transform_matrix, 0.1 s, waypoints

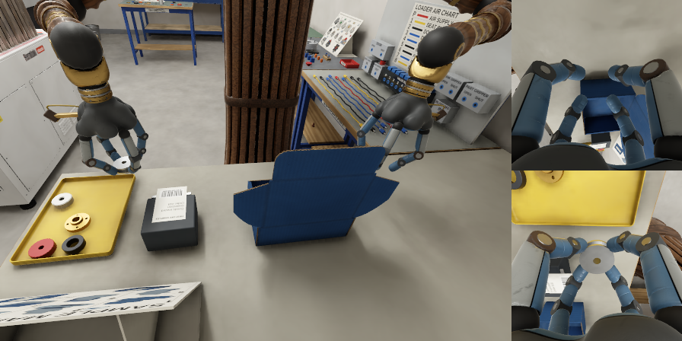R 535 -452 128, 1 3 -100, -76 65 1, 46, tips 0 -33 178, 34 0 178, 0 32 178, -32 -1 178. L 581 236 156, 14 -17 -98, 65 76 -4, 55, tips 0 37 179, 37 0 179, 0 -37 179, -37 0 179. Base. Camera 1075 -183 549, -76 12 -64, 11 99 6
right matrix: -0.654 -0.757 0.008 0.535 -0.756 0.654 0.030 -0.452 -0.028 0.014 -1.000 0.128; gripper: 0.046; thumb: 0.000 -0.033 0.178; index: 0.034 0.000 0.178; middle: 0.000 0.032 0.178; ring: -0.032 -0.001 0.178
left matrix: -0.744 0.654 0.139 0.581 0.633 0.756 -0.169 0.236 -0.215 -0.038 -0.976 0.156; gripper: 0.055; thumb: 0.000 0.037 0.179; index: 0.037 0.000 0.179; middle: 0.000 -0.037 0.179; ring: -0.037 0.000 0.179
base: 0.000 0.000 0.000

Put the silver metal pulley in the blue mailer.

right matrix: -0.655 -0.756 -0.003 0.551 -0.756 0.655 0.006 -0.377 -0.003 0.006 -1.000 0.146; gripper: 0.032; thumb: 0.000 -0.018 0.171; index: 0.010 -0.001 0.167; middle: 0.001 0.012 0.168; ring: -0.011 0.000 0.168
left matrix: -0.751 0.645 0.142 0.581 0.622 0.763 -0.178 0.237 -0.223 -0.046 -0.974 0.157; thumb: 0.000 0.038 0.179
